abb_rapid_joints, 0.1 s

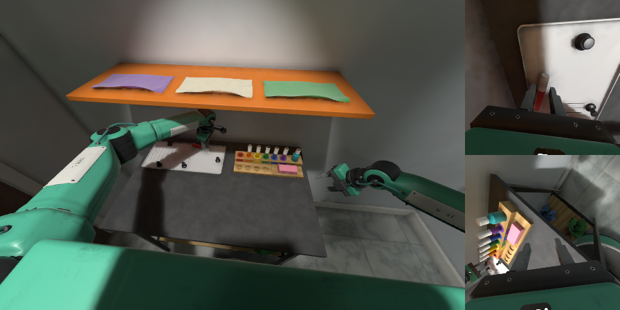R joints 42 76 -63 118 -106 48 85, 513 -342 94, 35 35 -87, -62 -61 -50, 50. L joints 73 24 -88 62 -111 82 -64, 735 222 43, 4 17 -99, -97 24 0, 28. Torso joints 661. Base. Head 6 49. Camera 133 6 669, 65 7 -75, 10 -100 0
T_ROB_R: MoveAbsJ [41.9,76.4,-62.7,117.6,-105.9,47.7,84.7], vmax, fine, tool0;
T_ROB_R: g_MoveTo 50.4;
T_ROB_L: MoveAbsJ [72.8,24.4,-88.0,61.7,-110.7,82.0,-64.1], vmax, fine, tool0;
T_ROB_L: g_MoveTo 27.8;
Set_torso [660.7];
Set_base [0.0,0.0,0.0];
Set_head [5.7,48.7];

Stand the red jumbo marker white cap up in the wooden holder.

T_ROB_L: MoveAbsJ [71.9,24.1,-88.3,60.9,-111.1,80.9,-65.1], vmax, fine, tool0;
